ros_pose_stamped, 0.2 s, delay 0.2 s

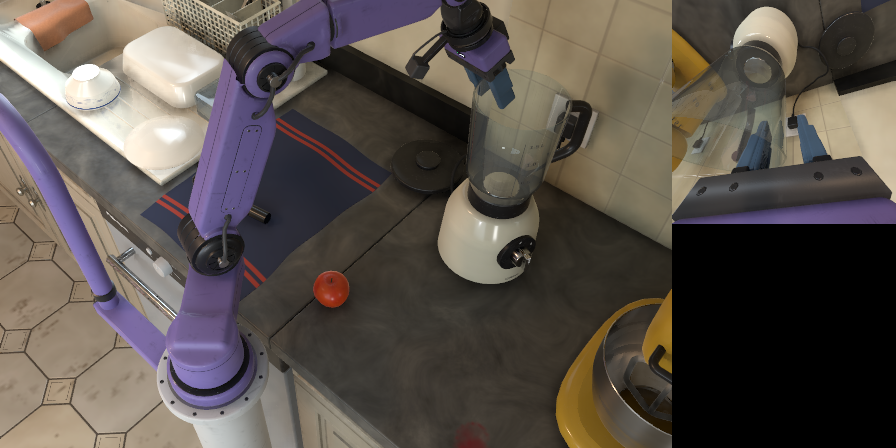R 540 -88 322, 37 -24 -90, 27 95 -14, 38. Camera -216 -473 971, 47 45 -76, 68 -74 -2
pose: {position: {x: 0.5396, y: -0.0885, z: 0.3220}, orientation: {x: 0.120, y: 0.967, z: -0.097, w: 0.204}}
gripper: {position: 0.0378}

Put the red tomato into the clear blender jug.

pose: {position: {x: 0.5291, y: -0.0820, z: 0.3468}, orientation: {x: 0.120, y: 0.967, z: -0.099, w: 0.204}}
